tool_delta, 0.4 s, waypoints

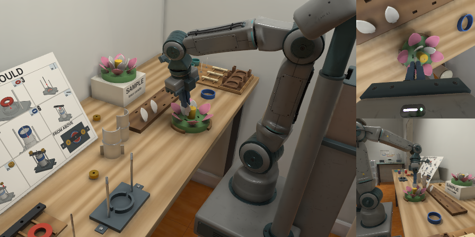R 61 552 1000, 19 96 19, 68 -27 68, 4. Camera 649, 3 52 85, 100 -6 0

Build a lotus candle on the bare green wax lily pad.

R501495516500500500501
